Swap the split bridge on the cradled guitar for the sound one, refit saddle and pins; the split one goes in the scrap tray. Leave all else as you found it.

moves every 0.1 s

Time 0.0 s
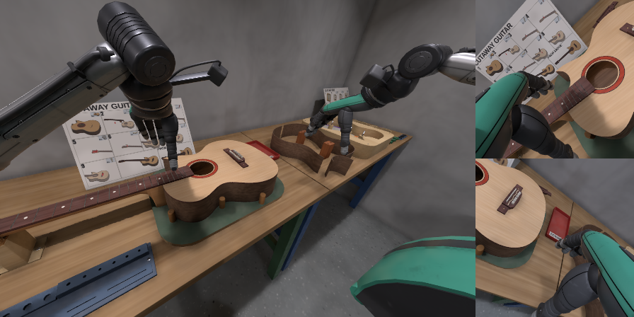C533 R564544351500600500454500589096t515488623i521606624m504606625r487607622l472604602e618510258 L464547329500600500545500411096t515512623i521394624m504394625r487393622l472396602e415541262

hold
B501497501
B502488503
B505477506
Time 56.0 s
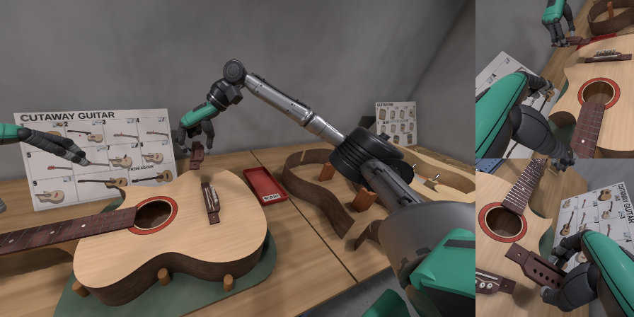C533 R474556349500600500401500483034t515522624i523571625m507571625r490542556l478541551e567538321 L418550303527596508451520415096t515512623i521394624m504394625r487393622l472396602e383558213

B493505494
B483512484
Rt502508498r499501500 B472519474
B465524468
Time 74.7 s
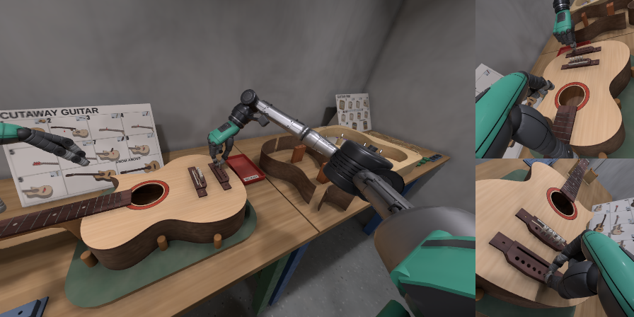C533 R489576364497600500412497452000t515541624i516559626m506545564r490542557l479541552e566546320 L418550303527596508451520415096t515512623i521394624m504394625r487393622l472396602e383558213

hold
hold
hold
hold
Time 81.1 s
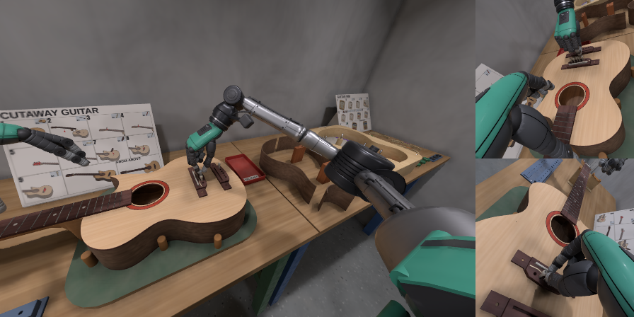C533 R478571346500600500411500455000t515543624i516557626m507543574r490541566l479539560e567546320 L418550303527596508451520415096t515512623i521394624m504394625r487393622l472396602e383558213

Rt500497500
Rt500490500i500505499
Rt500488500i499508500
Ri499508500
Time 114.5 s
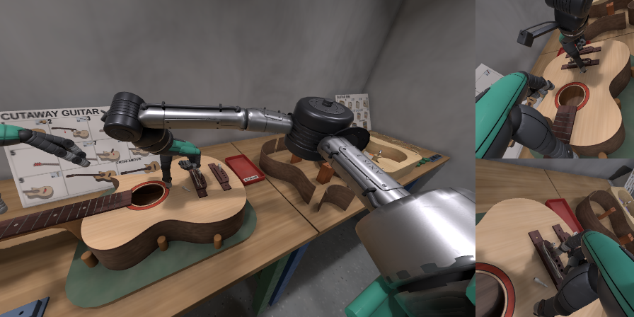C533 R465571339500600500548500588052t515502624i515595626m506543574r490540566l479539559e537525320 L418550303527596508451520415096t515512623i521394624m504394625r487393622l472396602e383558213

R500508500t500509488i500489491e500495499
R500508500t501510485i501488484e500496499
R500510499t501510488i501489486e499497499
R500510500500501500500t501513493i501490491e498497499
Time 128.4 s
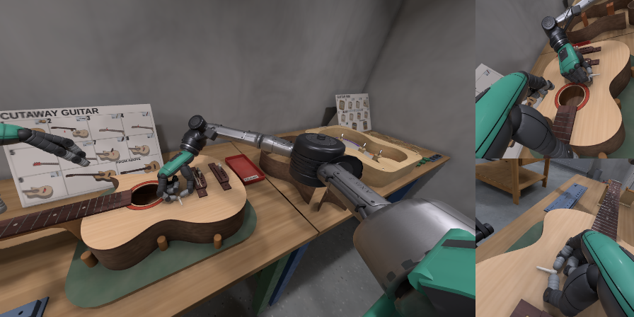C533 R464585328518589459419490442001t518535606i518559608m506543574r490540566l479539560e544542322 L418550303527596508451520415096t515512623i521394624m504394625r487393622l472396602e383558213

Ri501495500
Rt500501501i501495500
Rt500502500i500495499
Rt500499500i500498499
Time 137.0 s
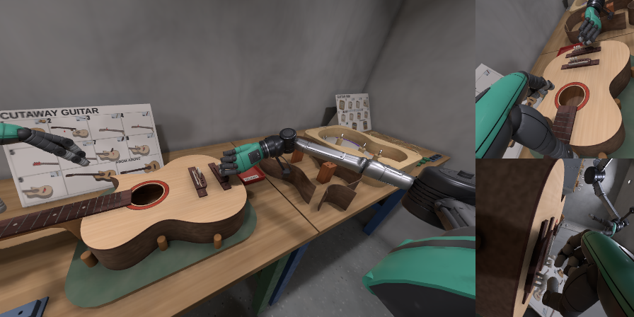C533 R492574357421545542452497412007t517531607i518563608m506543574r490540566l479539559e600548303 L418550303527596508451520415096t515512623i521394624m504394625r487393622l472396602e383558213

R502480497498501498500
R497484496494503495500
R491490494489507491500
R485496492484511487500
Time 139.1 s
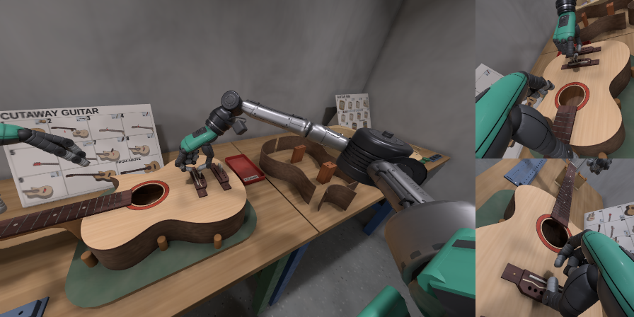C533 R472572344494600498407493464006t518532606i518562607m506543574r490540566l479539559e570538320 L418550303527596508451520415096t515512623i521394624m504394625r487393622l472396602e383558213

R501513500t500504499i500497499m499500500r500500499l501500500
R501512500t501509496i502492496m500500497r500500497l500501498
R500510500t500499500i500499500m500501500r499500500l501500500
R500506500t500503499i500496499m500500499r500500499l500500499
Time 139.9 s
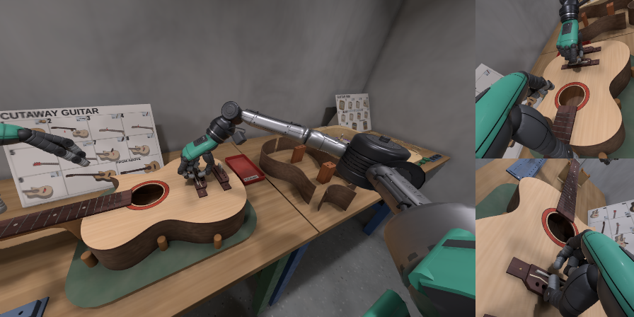C533 R473578344494600498407493464002t517534607i518559608m506543574r490540566l479539559e571540320 L418550303527596508451520415096t515512623i521394624m504394625r487393622l472396602e383558213

R500504500
R500508500
R500510500
R500510500
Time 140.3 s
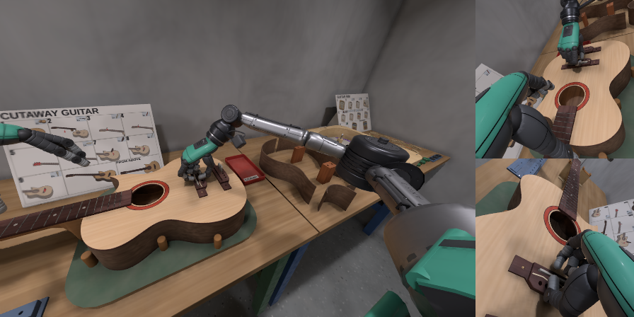C533 R473581344494600498407493464003t517534607i518560608m506544574r490540566l479539560e571541320 L418550303527596508451520415096t515512623i521394624m504394625r487393622l472396602e383558213

R500508500
R500506500
hold
hold
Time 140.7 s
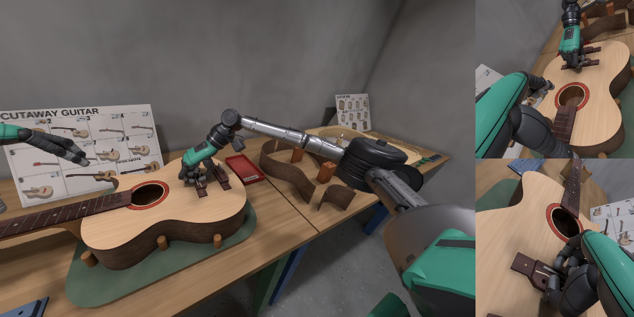C533 R472583345494600498407493464002t517534606i518560608m506543574r490540566l479539560e571542320 L418550303527596508451520415096t515512623i521394624m504394625r487393622l472396602e383558213

R500503500499500500500
hold
hold
R500502499t500502501
R500501499t500505501
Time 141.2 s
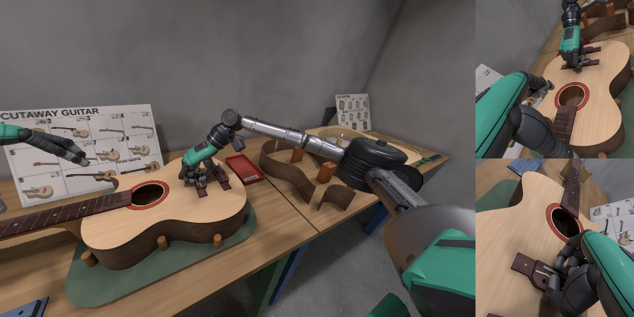C533 R473583345494600497407493464001t517535606i518560608m506543574r490540566l479539560e571542320 L418550303527596508451520415096t515512623i521394624m504394625r487393622l472396602e383558213

hold
hold
hold
hold
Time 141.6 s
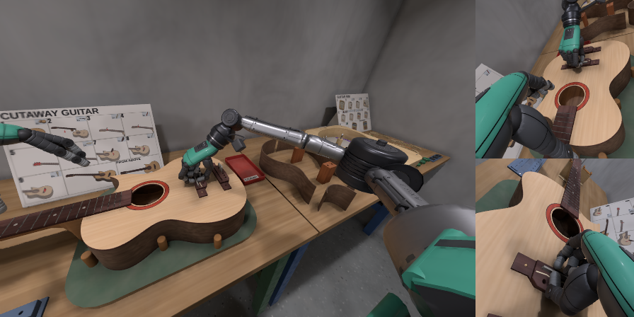C533 R473583344494600497407493464000t517540606i518560608m506543574r490540566l479539560e571542320 L418550303527596508451520415096t515512623i521394624m504394625r487393622l472396602e383558213

Rt500497500i500498500
Rt501500499i501495499m500500499r500500498l500500499
Rt501501499i501495498m500500497r500500497l501500497
R500501500r500500497
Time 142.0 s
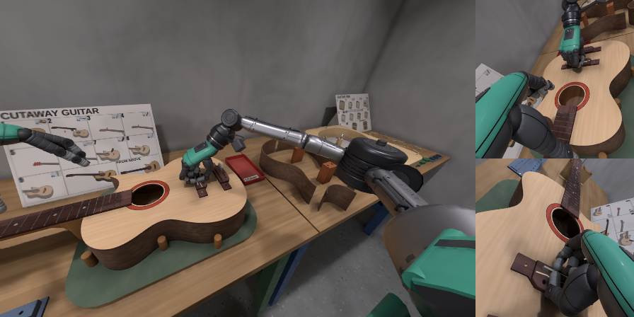C533 R473583344494600497407493464000t518540605i519555607m506544572r490540564l479539558e571542320 L418550303527596508451520415096t515512623i521394624m504394625r487393622l472396602e383558213

Rt500503499i500497499m500500497r500500497l501500497
Rm500500497r500500497
Rm500500497r500500497l500500498
Rt500503499i500497499m500500497r500500497l500500498
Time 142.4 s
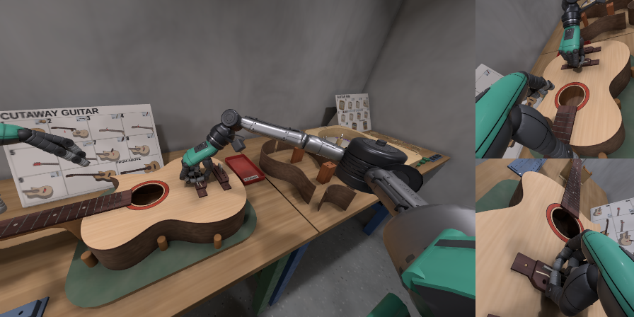C533 R472583344494600497407493464000t518540605i519555607m506544568r490540560l479539555e571542320 L418550303527596508451520415096t515512623i521394624m504394625r487393622l472396602e383558213

Rm500500497l500500498
Rm500500497r500501498l500501498
Ri501496498m500500497r500501498l500501498
hold
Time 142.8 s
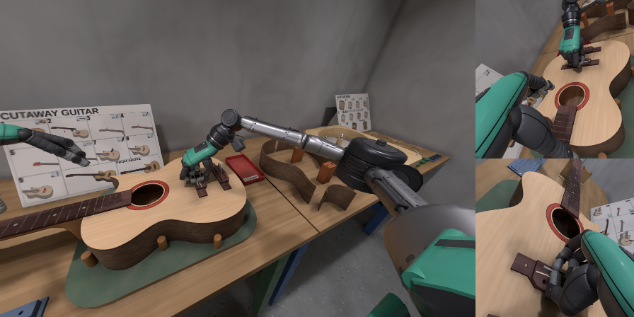C533 R472583344494600497407493464000t518540605i519555607m507544565r490540558l479540552e571542320 L418550303527596508451520415096t515512623i521394624m504394625r487393622l472396602e383558213

Rt501504498m500501498r500501499l500501499
hold
R500500500
R500498500r499501499l500501499
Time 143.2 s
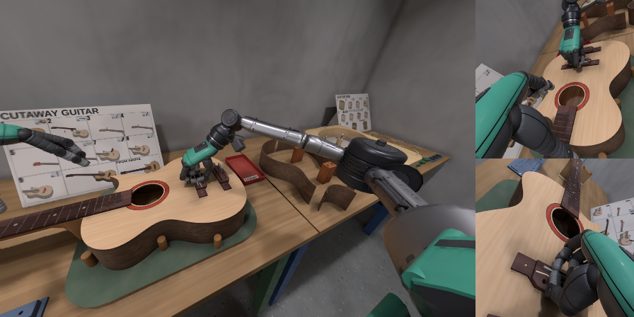C533 R472583344494600497407493464000t518540605i519554607m507545563r490541557l478541552e571542320 L418550303527596508451520415096t515512623i521394624m504394625r487393622l472396602e383558213

R500494500
R500489500e501493500
R500485499t500504498r500501499
R501482500
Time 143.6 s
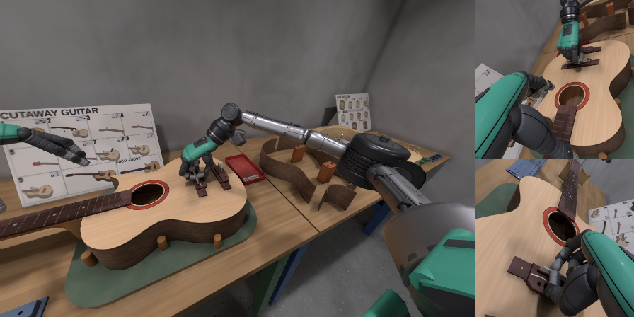C533 R473578344494600497407493464000t518540605i519554607m507545563r490542556l478542551e571540320 L418550303527596508451520415096t515512623i521394624m504394625r487393622l472396602e383558213

R503481501
R509485504
R517492508500499500500
R524497512
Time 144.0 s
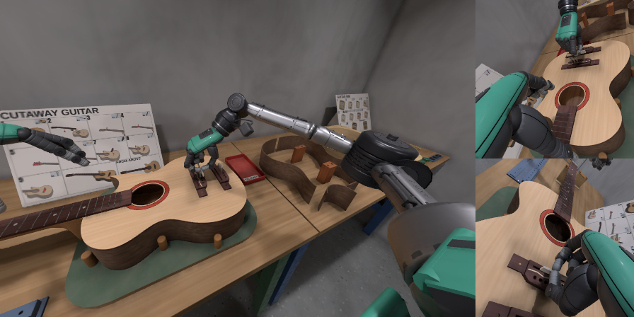C533 R477573347493600497407493463000t518540605i519554607m507545563r490543556l478542551e573539319 L418550303527596508451520415096t515512623i521394624m504394625r487393622l472396602e383558213

R528499514500499500500
R528499513
R524500511500499500500e511497496
R516505507
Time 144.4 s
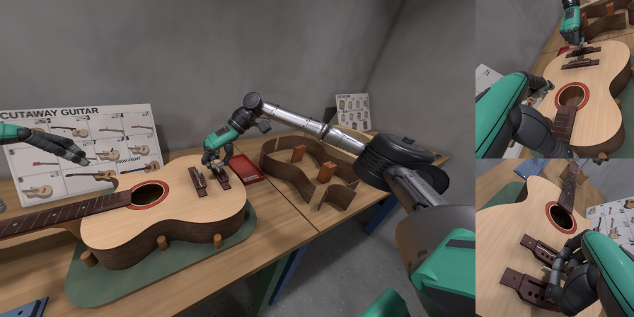C533 R488573352493600497408493462000t518540605i519554607m507545563r490543556l478542551e578539317 L418550303527596508451520415096t515512623i521394624m504394625r487393622l472396602e383558213

R508509504
R503512502
R501510501
hold
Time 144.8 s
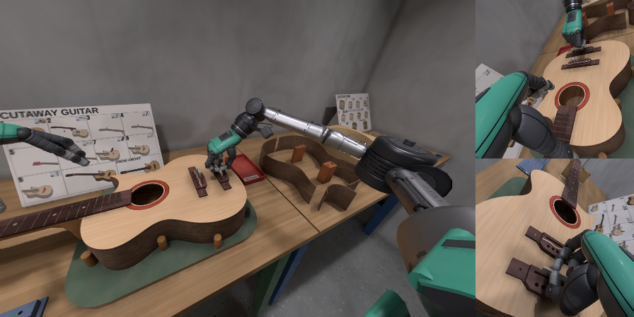C533 R489578353493600497408493462000t518540605i519554607m507545563r490543556l478542551e580540316 L418550303527596508451520415096t515512623i521394624m504394625r487393622l472396602e383558213

R500501499
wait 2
R500500500
R500502500
R500504500500500501500
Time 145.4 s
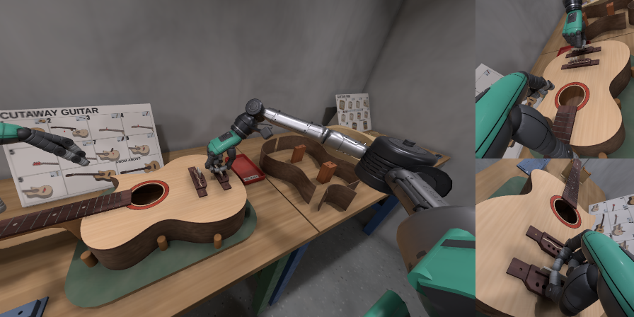C533 R489578353493600497408493462000t518540605i519554607m507545563r490543556l478542551e580540316 L418550303527596508451520415096t515512623i521394624m504394625r487393622l472396602e383558213

R500505500499500502500
R500505500499500503500
R500505500
R501505500500501502500
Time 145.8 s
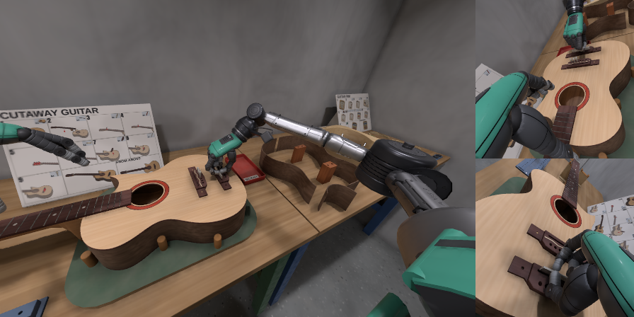C533 R489580353490599496408490462000t518540605i519554607m507545563r490543556l478542551e580542316 L418550303527596508451520415096t515512623i521394624m504394625r487393622l472396602e383558213

R501505500
R500503500
R500502499499500500500
R500501499498500499500
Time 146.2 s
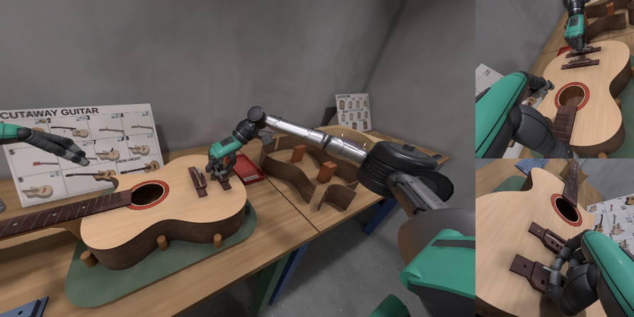C533 R489582353489599496408488463000t518540605i519554607m507545563r490543556l478542551e581542316 L418550303527596508451520415096t515512623i521394624m504394625r487393622l472396602e383558213

R500501500497500498500
R500501500497500498500
hold
hold
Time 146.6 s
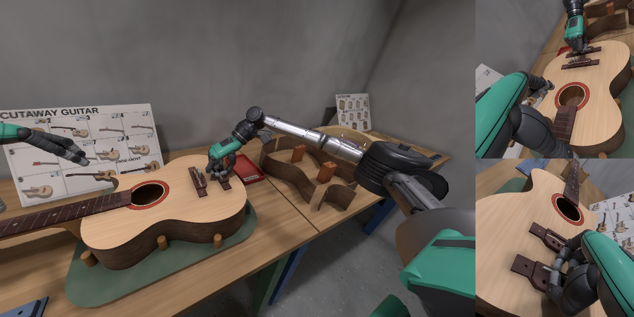C533 R489583352491599492408489463000t518540605i519554607m507545563r490543556l478542551e580542316 L418550303527596508451520415096t515512623i521394624m504394625r487393622l472396602e383558213

hold
hold
hold
hold
Rt500502499i500498499
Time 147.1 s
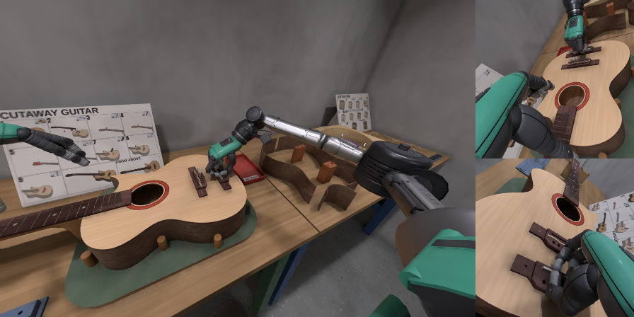C533 R489583352491599492408489463000t518540605i519554607m507545563r490543556l478542551e580542316 L418550303527596508451520415096t515512623i521394624m504394625r487393622l472396602e383558213

Rt500501500i500499500
Rt500499500i500501500
Rt500498500i500502500
Rt500497500i500503500
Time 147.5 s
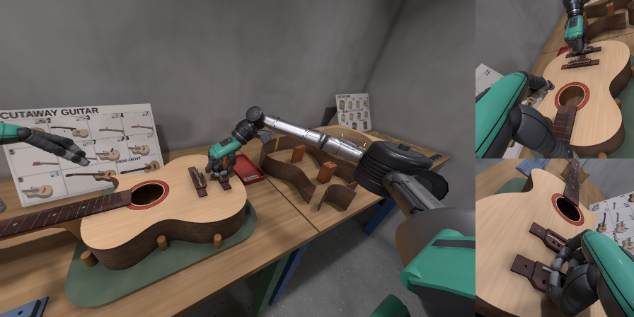C533 R489582352491599492408489463000t518539605i519556607m507545563r490543556l478542551e580542316 L418550303527596508451520415096t515512623i521394624m504394625r487393622l472396602e383558213

Rt500495500i499505500m500499503r500499502l500499502
Rm500499507r500499503l500499503
Rt500496501m500498507r500500505l501498506
R500497500i500501501m500500506r500500505l500499504
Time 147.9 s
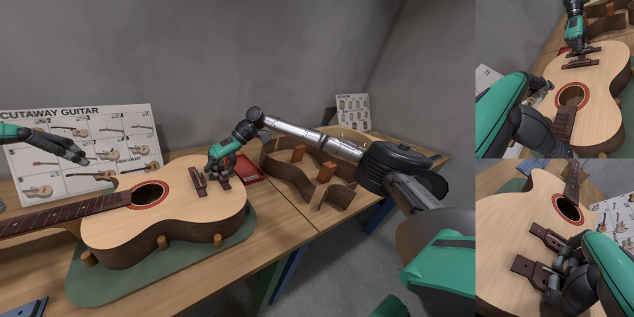C533 R489582352491599492408489463003t518534606i518560607m507543570r490542560l478540555e580542316 L418550303527596508451520415096t515512623i521394624m504394625r487393622l472396602e383558213

R500492500m500500504r500499503l500500503
R500486500r500500502l500500502
R500479500m500500502r500500502
R499477500500499499500r500500502
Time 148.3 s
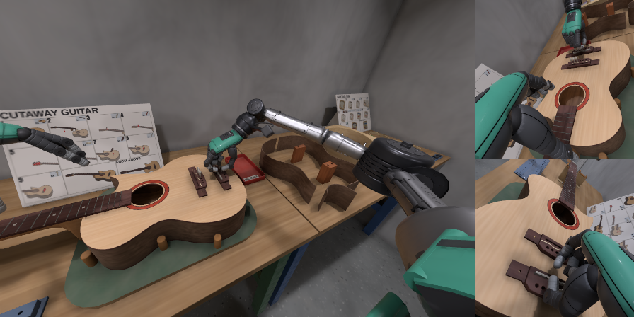C533 R489576352491599492408489463004t518533606i518561608m507543573r490541563l478540558e579541317 L418550303527596508451520415096t515512623i521394624m504394625r487393622l472396602e383558213

R497481499501498498500r500500502l501500501
R494486499503497497500
R490490498505495495500r500499501e488489504
R489492498505494495500r500499501l500499501
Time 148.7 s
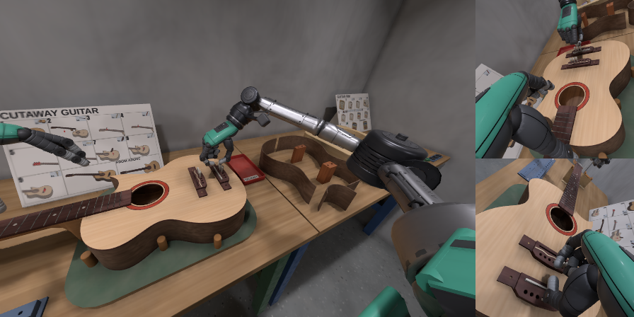C533 R486571352497600497410496458004t517533606i518561608m507543574r490541565l479540559e575538318 L418550303527596508451520415096t515512623i521394624m504394625r487393622l472396602e383558213

R492494498504496496500
R496497499503498498500
R498498499501499499500r500500501
hold
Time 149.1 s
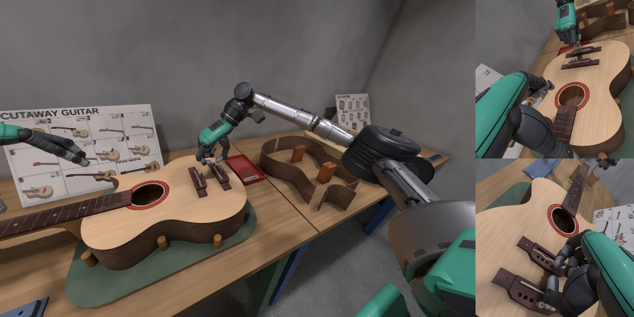C533 R485569352500600500411500455004t518533606i518561608m507543574r490540566l478539559e572536319 L418550303527596508451520415096t515512623i521394624m504394625r487393622l472396602e383558213

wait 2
Rt500498504i498504505
Rt500487513i497516514
Rt501469517i497533516
Rt500463512i499538508
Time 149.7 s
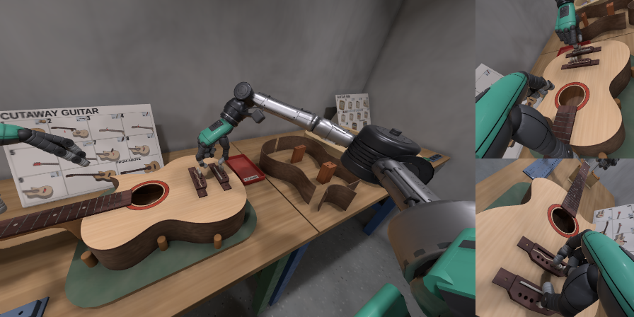C533 R485570352500600500411500455028t518519620i515579623m507543574r490540566l478539560e572536319 L418550303527596508451520415096t515512623i521394624m504394625r487393622l472396602e383558213

Rt498472504i500524501
Rt497485499i500512498
Rt498493498i500504499
Rt499496499
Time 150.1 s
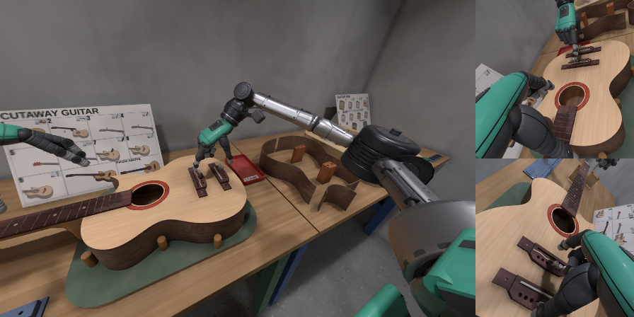C533 R485570352500600500411500455070t515490623i515606624m507543574r490540566l478539560e572536319 L418550303527596508451520415096t515512623i521394624m504394625r487393622l472396602e383558213

hold
hold
hold
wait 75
R497500500t500505501i500489502
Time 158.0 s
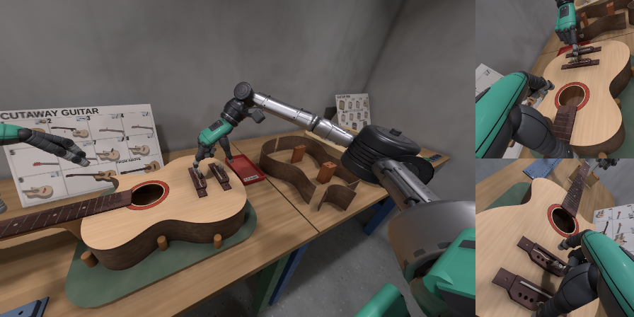C533 R485570352500600500411500455072t515487623i515606623m507543574r490540566l478539560e572536319 L418550303527596508451520415096t515512623i521394624m504394625r487393622l472396602e383558213

R494500500500500501500t500511502i500483502
R492500499499500502500t500512501i500484501
R492500499t500513500i500488500
R491501499499500502500t500510500i500488500
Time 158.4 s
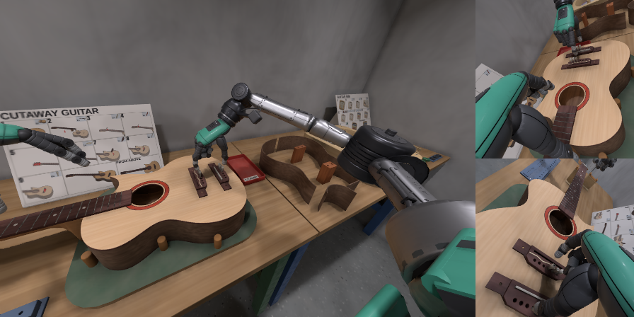C533 R482570352499600499411498455049t515501625i515587625m507543574r490540566l478539560e570536320 L418550303527596508451520415096t515512623i521394624m504394625r487393622l472396602e383558213

R491501499t500511500i500488500
R492500499500500502500t500512500i500488500
R492500499t500511500i500488500
R491500499499500501500t500510500i500495500
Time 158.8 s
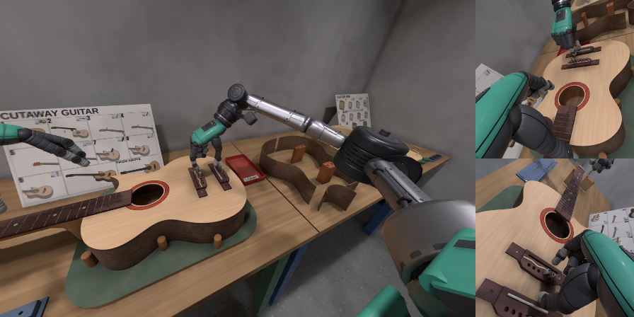C533 R478570351496600498411496455027t515515625i515571625m507543574r490540566l478539560e568537320 L418550303527596508451520415096t515512623i521394624m504394625r487393622l472396602e383558213

R491501499499500502500t500509500i500495500
R492504499t500509500
R494507498t500506499i501489498r500500499l500500499
R496511499499500501500t500501500i500499500r500499500l501500500
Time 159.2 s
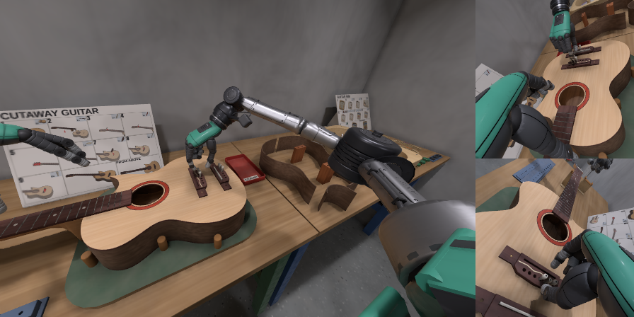C533 R475572351494600497411494455014t515526624i515565625m507543574r490540566l478539559e566538321 L418550303527596508451520415096t515512623i521394624m504394625r487393622l472396602e383558213

R498514499t500504499i500497499r500500499
R500513500500500500500t501514497i502489497m500500498r500500498l500501498
R500509500t500501500i500502500m500500501r500501500l500500501
Rr500500501l500500501
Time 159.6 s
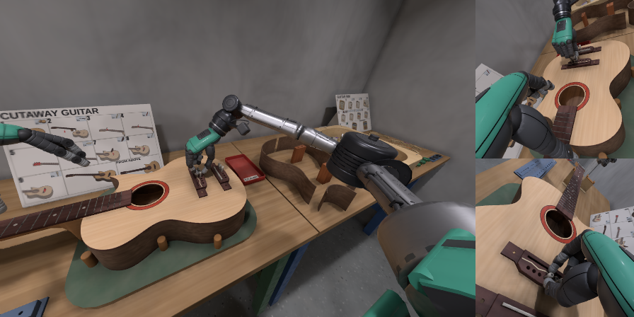C533 R474577351494600497411493455002t516534623i517557623m507543573r490540565l479539558e566540321 L418550303527596508451520415096t515512623i521394624m504394625r487393622l472396602e383558213

hold
hold
R501500500
hold
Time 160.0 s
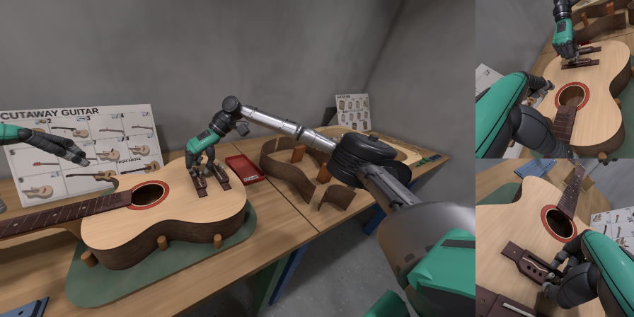C533 R474577351494600497411493455012t515527624i516565625m507543575r490540566l479539560e566541321 L418550303527596508451520415096t515512623i521394624m504394625r487393622l472396602e383558213

hold
hold
R501500500
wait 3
R500499500t500505500i500497500
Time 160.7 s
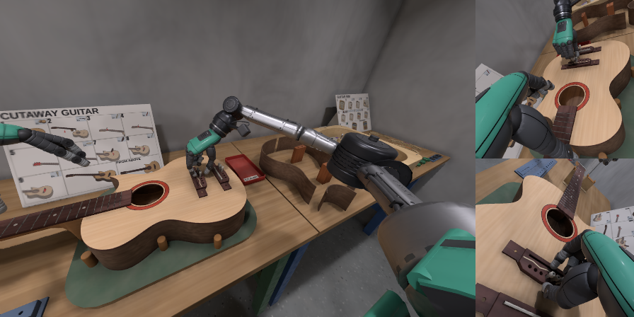C533 R475577351494600497411493455012t515527624i516565625m507543575r490540566l479539560e566541321 L418550303527596508451520415096t515512623i521394624m504394625r487393622l472396602e383558213

hold
hold
Rt500504500i500497500
Rt500504500
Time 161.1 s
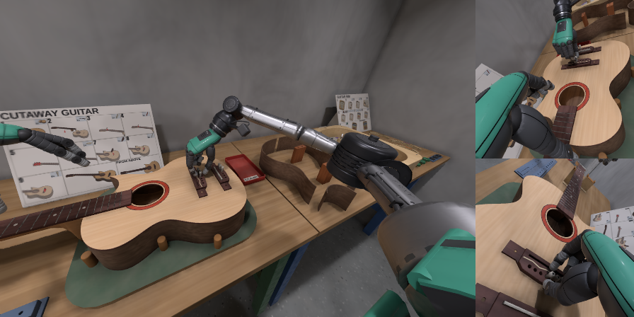C533 R474577351494600497411493455005t515532624i516562625m507543575r490540566l479539560e566541321 L418550303527596508451520415096t515512623i521394624m504394625r487393622l472396602e383558213

Rt500504500i500497500
Rt500504500i500497500
Rt500504500i500497500
Rt500504500i500497500
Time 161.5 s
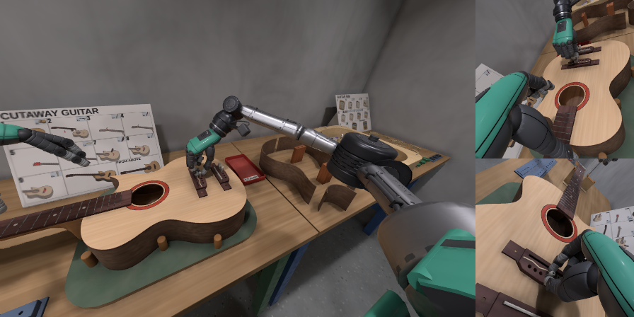C533 R474577351494600497411493455000t515537624i516559625m507543575r490540566l479539560e566541321 L418550303527596508451520415096t515512623i521394624m504394625r487393622l472396602e383558213

Rt500499500i500499500
Rt500503499i500496499m500500499r500500499l500500499
Rt500508497i501492497m500500497r500500497l500500497
Rt501509497l501500497
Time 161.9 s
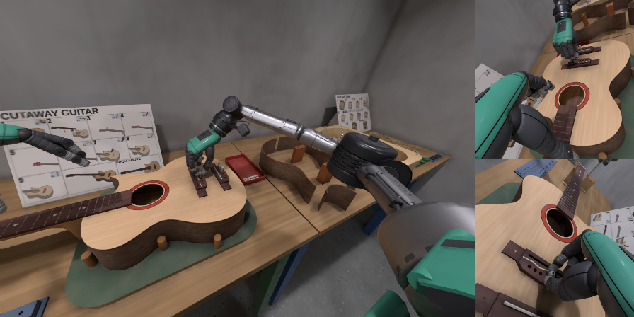C533 R474577351494600497411493455000t515538624i516558625m507543574r490540565l478539558e566541321 L418550303527596508451520415096t515512623i521394624m504394625r487393622l472396602e383558213

Rt501509497i501492497m500500497r500500497
Rm500500497r500500497l501501498
Rm500500497l501500498
Rm500500497r500500497l500500498
Rm500500497l500500498
Rm500500497r500501497l500500498
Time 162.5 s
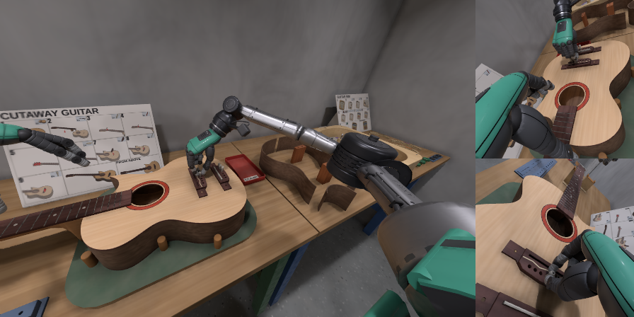C533 R474577351494600497411493455000t515539624i516557625m507544568r490540560l479540554e566541321 L418550303527596508451520415096t515512623i521394624m504394625r487393622l472396602e383558213

R500498500
R500497500m500500497r500501498l500501498
R500496500
R500496500
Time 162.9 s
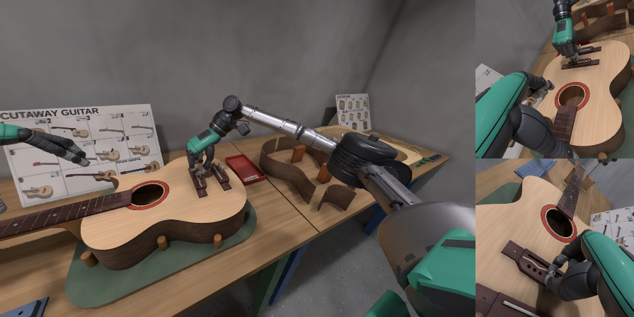C533 R475577351494600497411493455000t515538624i516557625m507544565r490541557l479540552e566540321 L418550303527596508451520415096t515512623i521394624m504394625r487393622l472396602e383558213

R500496499m500501498r499501499l500501499
hold
R501499500
Rr500501499
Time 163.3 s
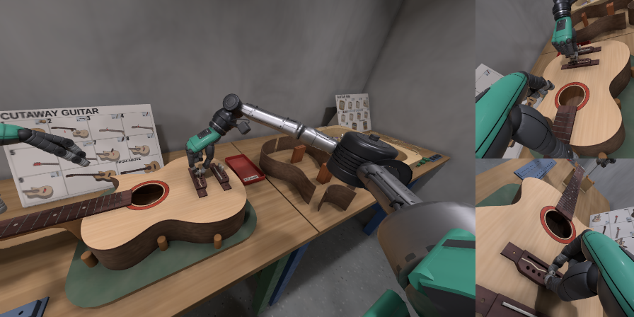C533 R475576351494600497411493455000t515539624i516557625m507545563r490542556l478541551e566540321 L418550303527596508451520415096t515512623i521394624m504394625r487393622l472396602e383558213

hold
R500498500
R500495499
R500490500e500493500
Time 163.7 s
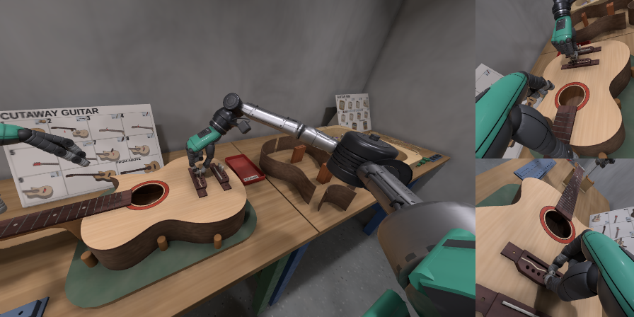C533 R475575351494600497411493455000t515539624i516557625m507545563r490543556l478541551e566540321 L418550303527596508451520415096t515512623i521394624m504394625r487393622l472396602e383558213

R502486501
R508488503
R517494506
R525499508500499500500
